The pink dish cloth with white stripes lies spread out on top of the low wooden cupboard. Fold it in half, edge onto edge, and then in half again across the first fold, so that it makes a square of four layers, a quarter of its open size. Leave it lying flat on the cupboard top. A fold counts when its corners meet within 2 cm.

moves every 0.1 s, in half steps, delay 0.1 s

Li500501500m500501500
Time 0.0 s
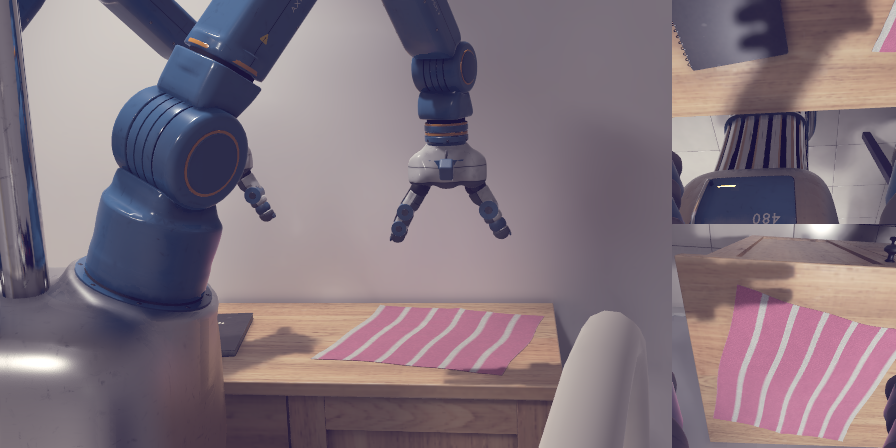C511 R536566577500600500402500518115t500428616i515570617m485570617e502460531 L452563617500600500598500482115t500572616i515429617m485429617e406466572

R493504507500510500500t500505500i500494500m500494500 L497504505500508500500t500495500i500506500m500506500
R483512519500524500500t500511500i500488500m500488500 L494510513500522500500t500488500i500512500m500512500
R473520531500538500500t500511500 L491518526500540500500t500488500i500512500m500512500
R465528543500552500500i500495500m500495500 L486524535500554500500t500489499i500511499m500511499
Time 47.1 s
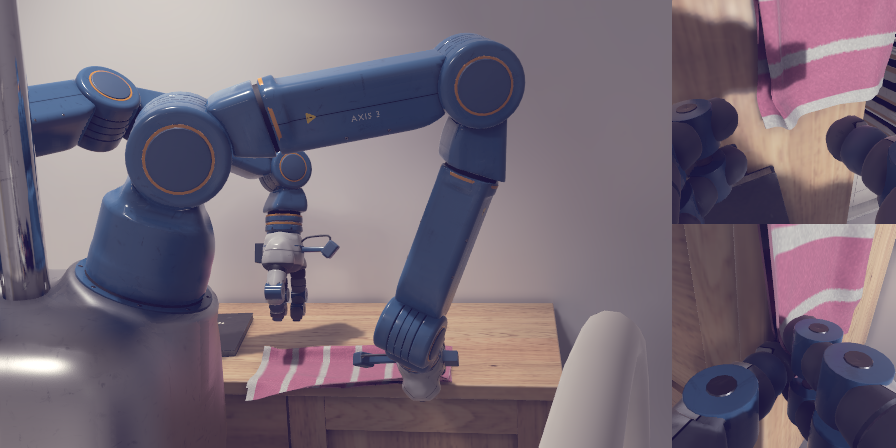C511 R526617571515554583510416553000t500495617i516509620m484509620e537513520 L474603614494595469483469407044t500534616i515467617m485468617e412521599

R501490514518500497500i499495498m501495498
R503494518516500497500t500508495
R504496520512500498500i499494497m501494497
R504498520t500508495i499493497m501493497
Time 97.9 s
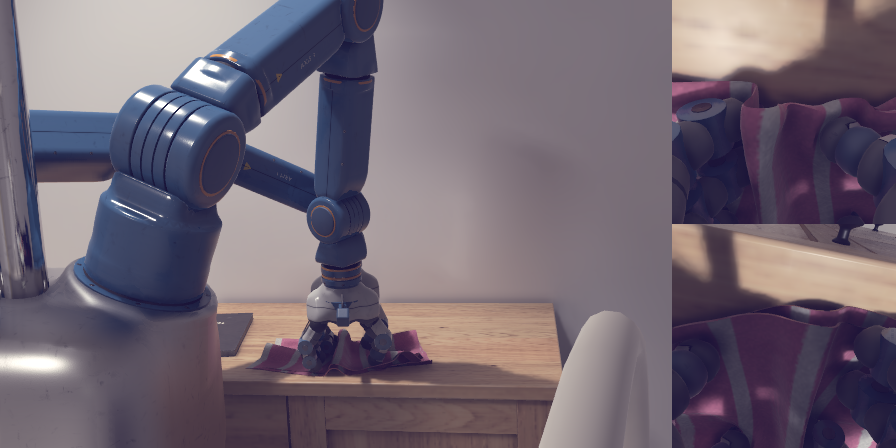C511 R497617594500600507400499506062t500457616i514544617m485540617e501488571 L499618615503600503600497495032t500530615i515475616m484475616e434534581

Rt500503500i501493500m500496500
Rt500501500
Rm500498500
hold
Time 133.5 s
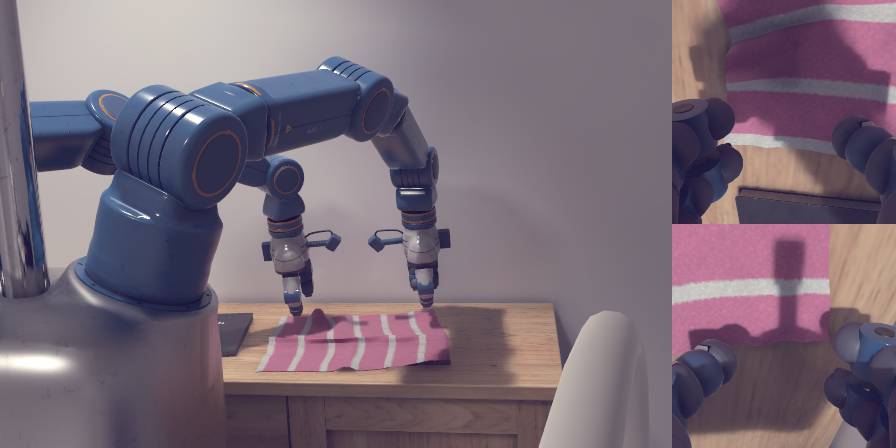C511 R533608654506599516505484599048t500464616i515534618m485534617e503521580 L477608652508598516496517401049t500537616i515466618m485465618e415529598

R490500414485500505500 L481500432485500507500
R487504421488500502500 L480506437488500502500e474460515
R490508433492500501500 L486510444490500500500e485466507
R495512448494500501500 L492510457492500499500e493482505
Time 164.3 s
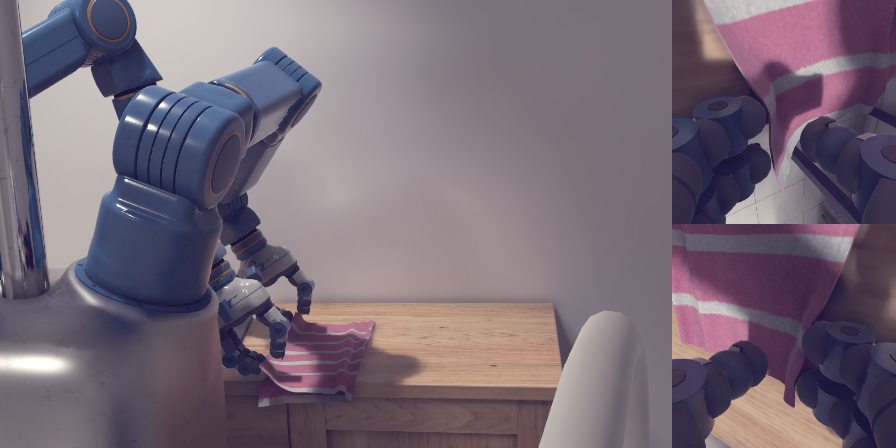C511 R475612641550586492414550512018t500479616i515519617m485519617e478517592 L467612587549587492586450487018t500521616i515481617m485481617e415492588

R494494501t500498500i500503500m500502500 L492492499t500502500i500498500m500498500
R494488501t500493500i500507500m500507500 L494488501t500507500i500493500m500493500
R494482501t500498500i500502500m500502500 L496484501t500501500i500498500m500498500
R496476499t500493500i500507500m500507500 L496478499t500506500i500493500m500493500
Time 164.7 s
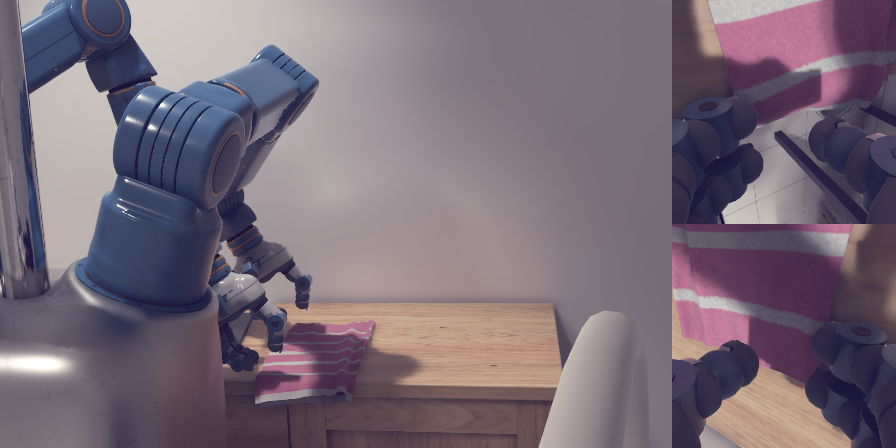C511 R473610641550586492414550512027t500474616i515524617m485524617e477516592 L465610587549587492586450487027t500526616i515476617m485476617e413490589

R498472498 L496472499t500506500i500494500m500494500
R500480498 L498480500
R500492500 L500492500
hold
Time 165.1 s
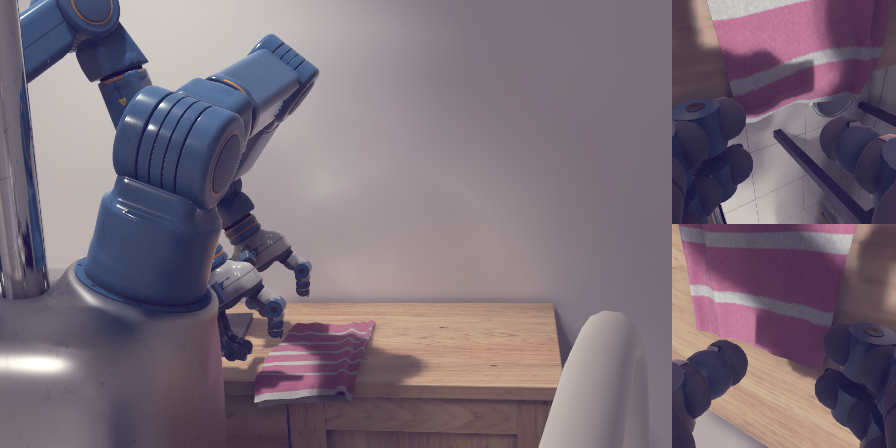C511 R473605641550586492414550512038t500469616i515529617m485529617e478513591 L465605587549587492586450487038t500531616i515471617m485471617e410486589

hold
hold
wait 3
R511510494501504508500 L510510510503502506500
R523522490503506516500 L520520521505504513500
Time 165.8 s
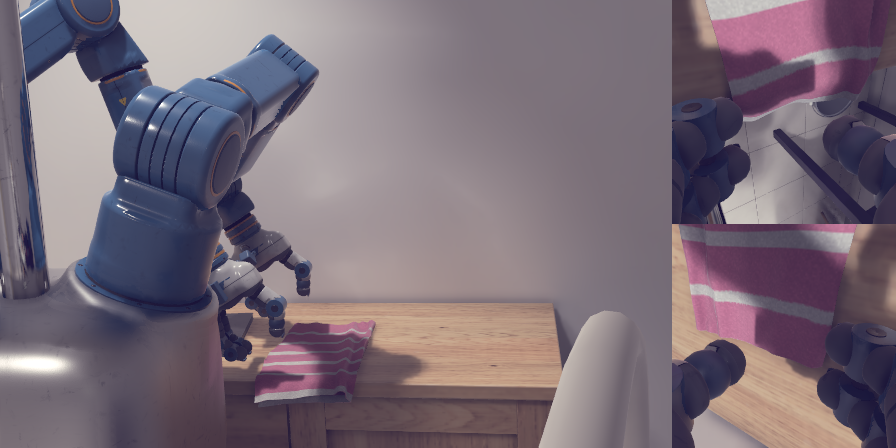C511 R473605641550586492414550512039t500468616i515530617m485530617e478513591 L465605587549587492586450487040t500532616i515470617m485470617e410486589

R530530488504504520500 L527528526505504517500
R528534489503502518500 L529532523503500518500
R519530490503502514500 L521530512503498514500
R511522494502500510500 L511522504502500510500
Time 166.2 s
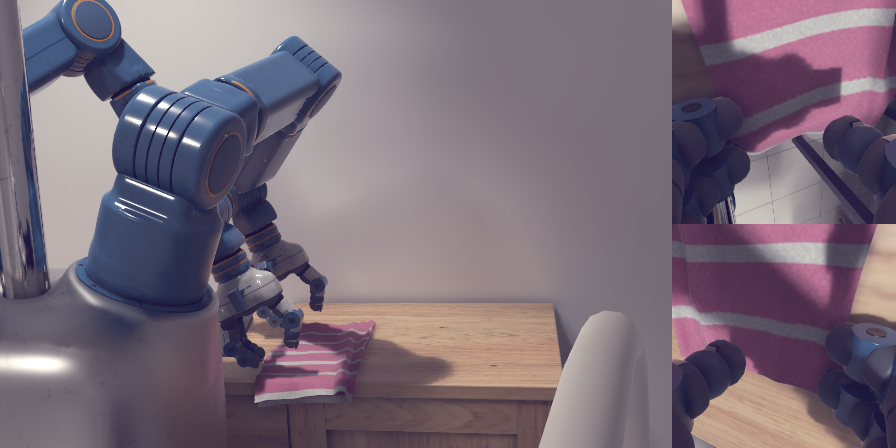C511 R479612639538592493409539516039t500468616i515530617m485530617e486514589 L470611592538592493591461484040t500532616i515470617m485470617e408496595

R506514497 L506514499e516512497
R502508500500500502500 L502508500e513502494
R502504500 L504504499e508502497
R504502497 L508502499e504504499
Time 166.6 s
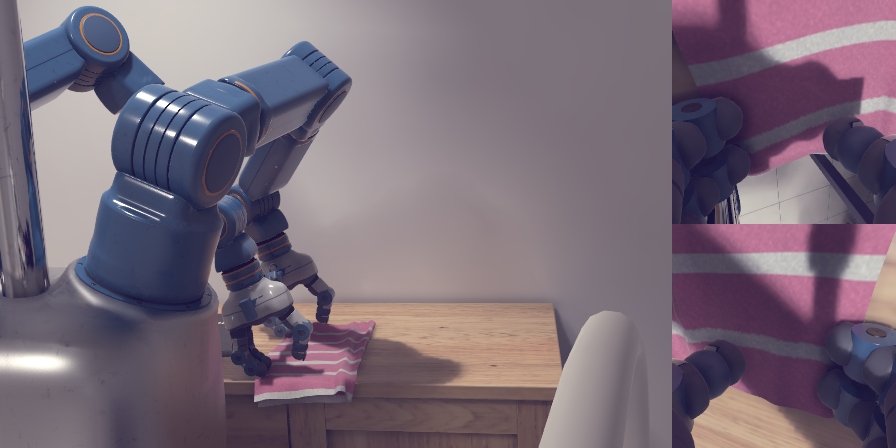C511 R480615639534594494408534516039t500468616i515530617m485530617e489516588 L472615593534594494592465484040t500532616i515470617m485470617e411499595

R508500497m500501501e509504496 L512500498e504504499
R510500498i501501501 L512500498e506502497
R510500498 L512500498e508504497
R510500498m500502501 L510498498e504504499
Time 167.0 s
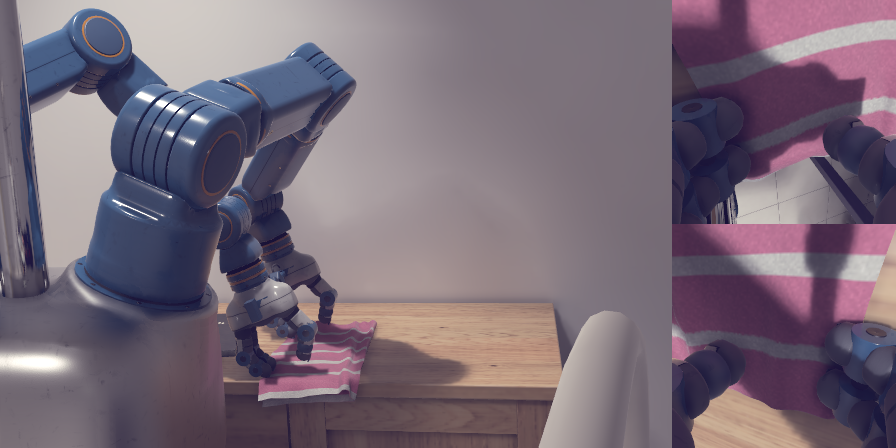C511 R482615638533594494407534516039t500468616i515530617m485530617e491516587 L474615593534594494592465484040t500532616i515470617m485470617e412500595

R506498497 L506496499i500499501m500499501e500500500
R502492498 L502490500e496496501
R500478500 L500478498e488486502
R498468500 L498468498i500500499e484478501
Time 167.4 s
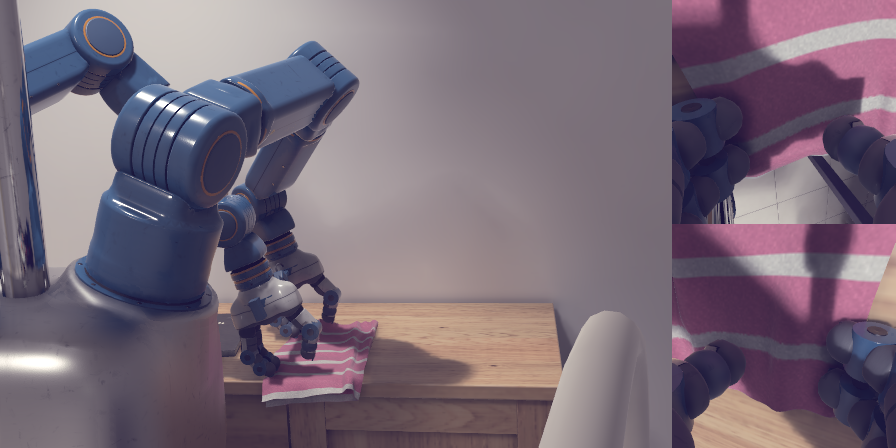C511 R483615638533594494407534516040t500468616i515531618m485531618e492516587 L475614592534594494592465484040t500532616i515469618m485469618e412500595

R496476499m500499500 L496478501m500501500e488488502
Le494496501
hold
hold
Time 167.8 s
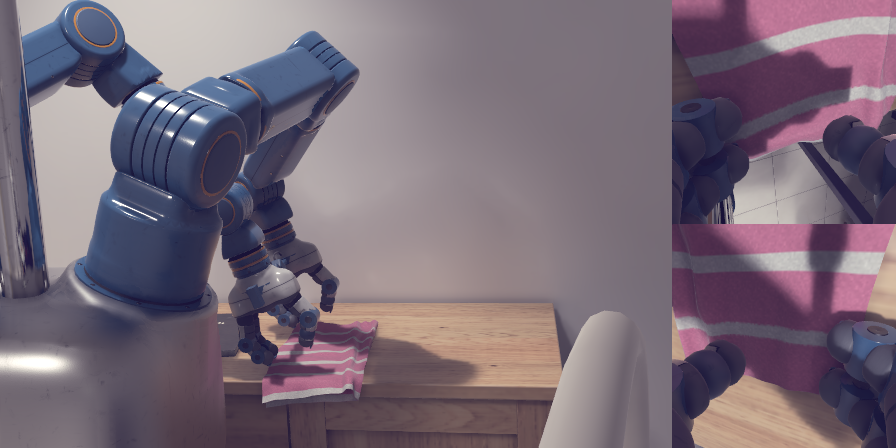C511 R482610638534594494407534516040t500468616i516531618m485531618e492513586 L475610592534594494592465484040t500532616i515470617m485469618e410497595

R516502499505500513500 L489478496501506506500t500503500i500497501m500497500
R532508498507500529500 L475458495504512509500t500505500i500495501m500495500
R540514497507502535500 L460444495505518513500
R536518497506500533500 L450438495503524518500
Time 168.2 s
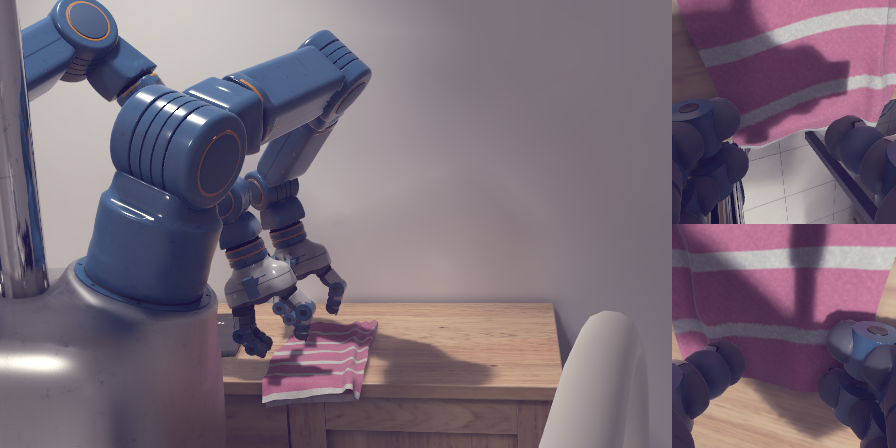C511 R486611638524597496404524517040t500468616i516531618m485530618e498513583 L472606592531595494593469479044t500534616i515468617m485468618e407494595

R526522499507500529500 L443442498505530515500i500498500
R516522499506500523500 L439452501506532513500
R508516499502500512500 L439458501506534511500
R502512500 L440462503506534511500
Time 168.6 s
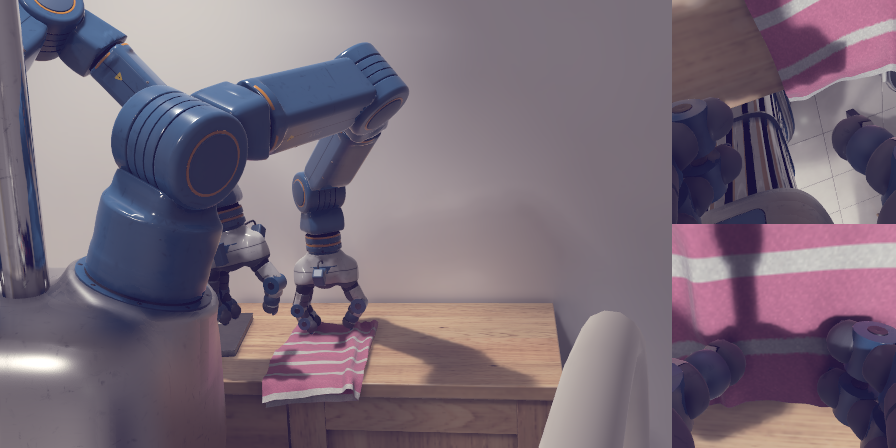C511 R492616638502600500402502518040t500468616i516531618m485530618e509518576 L460593592519598493589480459050t500537616i515465618m485465618e395486596

R499506504500500500500 L436468506506534511500
R502500510 L434470508506534511500
R503502514i499500500 L434472508506534511500
R503500516 L434474506506536509500
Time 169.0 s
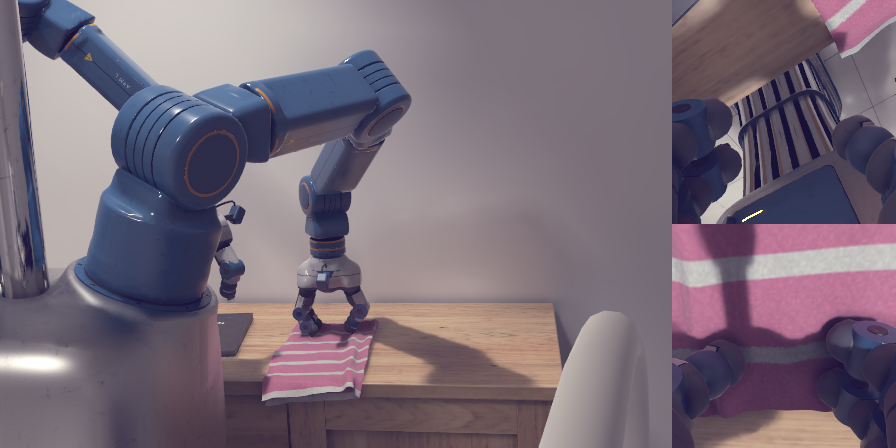C511 R492617639500600500402500518040t500468616i516531618m485530618e509520576 L447586593509599494576489436050t500537616i515464618m485465618e384480596

R502500512 L432474506505536507500
R502500510 L430476509505534505500
R501494506 L438480507505532505500
R500486500500502500500 L446484506505528505500
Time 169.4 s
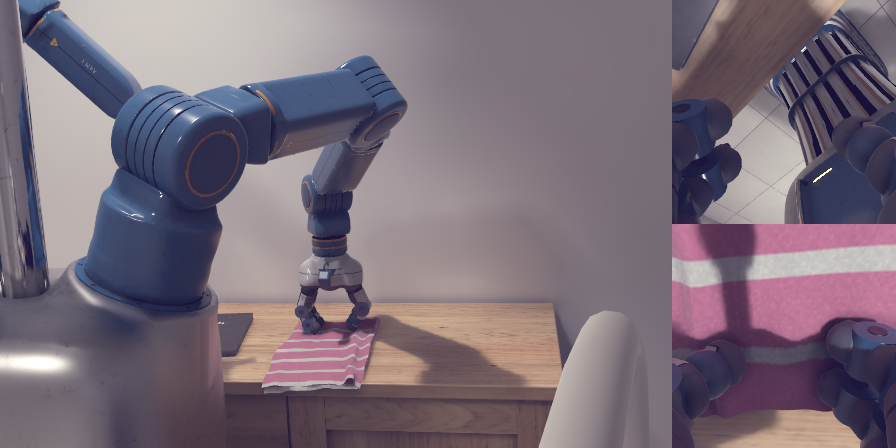C511 R493617641500600500402500518039t500468616i515531618m485530618e507522577 L432580594503600497557496418050t500537616i515464618m485465618e372475593

R498474490500508500500 L458488504505520503500
R496466480500518500500 L470492502502514502500
R497458470500528500500e518460478 L484496501
R497454464500534500500e519450472
